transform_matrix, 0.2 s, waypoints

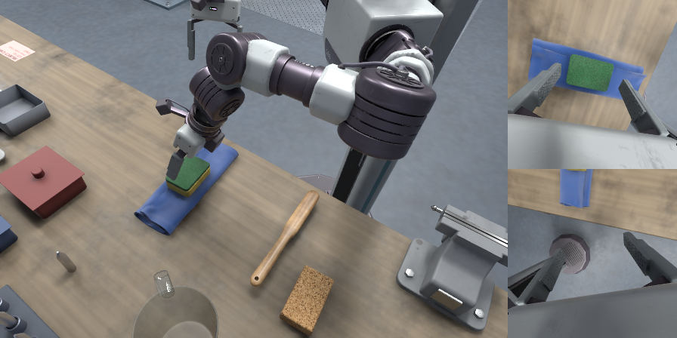R 467 13 189, 11 32 -94, 94 -33 0, 104. L 551 261 97, 29 -24 -93, -64 -77 -1, 104. Camera 520 774 652, -15 -63 -76, -98 17 5
right matrix: 0.313 0.943 0.110 0.467 0.888 -0.332 0.320 0.013 0.338 -0.002 -0.941 0.189; gripper: 0.104
left matrix: 0.711 -0.641 0.290 0.551 -0.596 -0.768 -0.236 0.261 0.373 -0.005 -0.928 0.097; gripper: 0.104

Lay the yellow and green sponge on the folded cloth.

right matrix: 0.313 0.943 0.110 0.467 0.888 -0.332 0.320 0.014 0.338 -0.002 -0.941 0.188
left matrix: 0.723 -0.641 0.257 0.526 -0.606 -0.767 -0.209 0.270 0.332 -0.005 -0.943 0.136
